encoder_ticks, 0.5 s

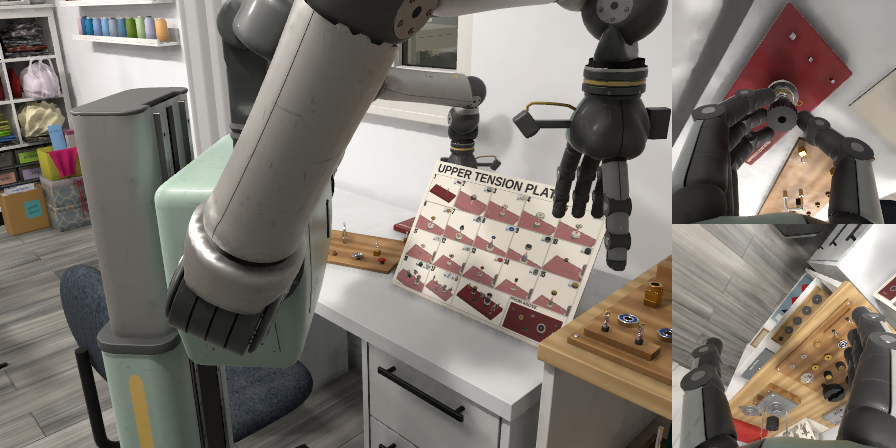R joints 155 18 -123 94 -84 59 60, 467 -131 376, 0 0 -100, 0 100 0, 126, tips 0 -75 145, 23 74 147, 0 74 147, -23 74 147. L joints -25 113 1 66 -75 30 158, 392 725 99, 0 0 -100, -12 -99 0, 27, tips 0 21 144, 23 -17 145, 0 -23 146, -23 -17 145. Torso joints 566. Base. Camera 261 -788 629, -12 93 -35, 99 11 -4
3808,2257,647,3117,1095,2718,2732,126,0,-75,145,23,74,147,0,74,147,-23,74,147,1766,3333,2055,2794,1196,2384,3844,27,0,21,144,23,-17,145,0,-23,146,-23,-17,145,566,0,0,2048

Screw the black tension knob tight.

3809,2255,646,3115,1094,2720,2729,126,0,-75,145,23,74,147,0,74,147,-23,74,147,1779,3368,1980,2815,1261,2436,3588,12,0,11,140,23,-15,145,0,-15,144,-23,-14,144,565,0,0,2048
